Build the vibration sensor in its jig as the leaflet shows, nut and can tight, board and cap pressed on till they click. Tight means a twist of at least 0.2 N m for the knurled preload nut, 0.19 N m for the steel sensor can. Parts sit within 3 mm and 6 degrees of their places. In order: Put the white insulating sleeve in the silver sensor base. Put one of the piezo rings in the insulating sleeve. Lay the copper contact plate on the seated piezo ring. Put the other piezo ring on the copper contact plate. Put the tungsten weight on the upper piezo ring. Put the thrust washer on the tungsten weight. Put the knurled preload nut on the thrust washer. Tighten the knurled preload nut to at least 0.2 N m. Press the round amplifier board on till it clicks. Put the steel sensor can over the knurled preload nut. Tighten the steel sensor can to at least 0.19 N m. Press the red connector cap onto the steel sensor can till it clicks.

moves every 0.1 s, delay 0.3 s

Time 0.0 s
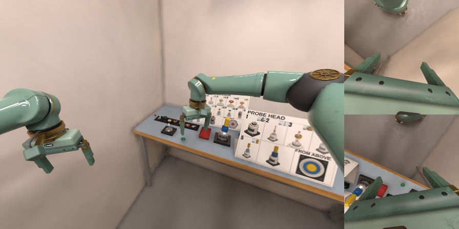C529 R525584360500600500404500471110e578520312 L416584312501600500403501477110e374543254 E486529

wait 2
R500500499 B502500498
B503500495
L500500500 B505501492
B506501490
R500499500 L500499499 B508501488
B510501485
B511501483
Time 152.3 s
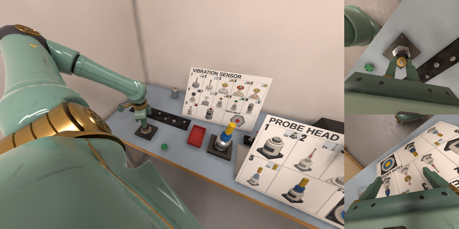C545 R628577270500600500429500570110e611512200 L462620349499600500495500600025e407522330 E548545

L500499500500541500500
L500499500500541500500
L499499500500541500500
L499499500500541500500
L499499499500541500500
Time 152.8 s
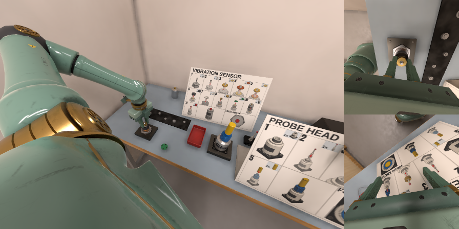C545 R628577270500600500429500570110e611512200 L461620349499600501564500577025e407522330 E548545

L500499499500541500500
L500499500500541500500
L500499500500541500500
L499499500500541500500
L499499499500541500500
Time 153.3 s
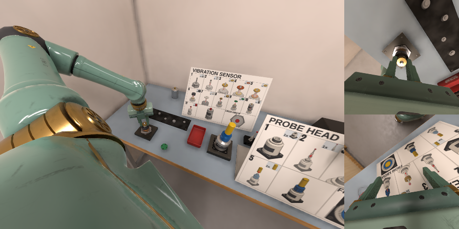C545 R628577270500600500429500570110e611512200 L461620349500600501599500512025e406522329 E548545

L500499499500542500500
L500499499500542500500
L500499499500541500500
L500499500500540500500
L500499500500532499500
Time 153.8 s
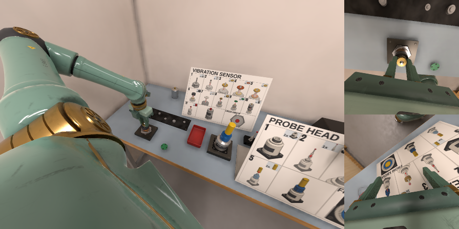C545 R628577270500600500429500570110e611512200 L461620350500600501581500441025e406523329 E548545

L500499499500517499500
hold
L500499499500500500500
hold
hold
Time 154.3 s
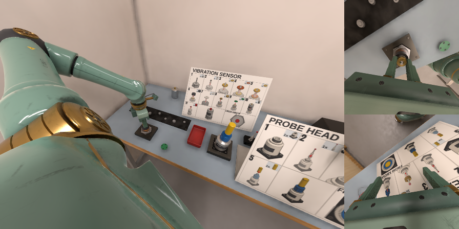C545 R628577270500600500429500570110e611512200 L461620350501600500541500409025e406523329 E548545

L500499499500500500515
L500499499500500500514
hold
hold
hold
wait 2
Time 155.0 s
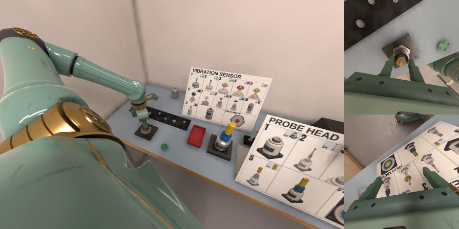C545 R628577270500600500429500570110e611512200 L461620350501600500541500409039e406523329 E548545

L500500500500487500500
L500500500500463500500
L499500500500445500500
L499499500500439500500
L500499500500438500500
L500500500500438500500
L500500501500438500500
